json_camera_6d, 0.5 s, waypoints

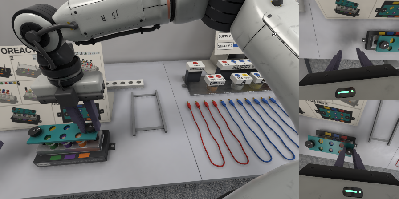R -169 77 397, 0 74 67, 99 -9 10, 28. L -442 128 363, 0 73 68, 97 -18 19, 60. Base. Head -25 43. Camera 449, 0 -74 -68
{"right": {"position": [-0.169, 0.077, 0.397], "rotation": [-0.134, -0.667, 0.733, 0.991, -0.088, 0.101], "gripper": 0.028}, "left": {"position": [-0.442, 0.128, 0.363], "rotation": [-0.259, -0.657, 0.708, 0.966, -0.176, 0.190], "gripper": 0.060}, "base": [0.000, 0.000, 0.000], "head": [-0.435, 0.743]}

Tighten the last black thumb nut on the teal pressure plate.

{"right": {"position": [-0.169, 0.076, 0.397], "rotation": [0.793, -0.412, 0.449, 0.610, 0.534, -0.586], "gripper": 0.016}, "left": {"position": [-0.442, 0.128, 0.363], "rotation": [-0.258, -0.658, 0.708, 0.966, -0.175, 0.189], "gripper": 0.060}, "base": [0.000, 0.000, 0.000], "head": [-0.435, 0.743]}
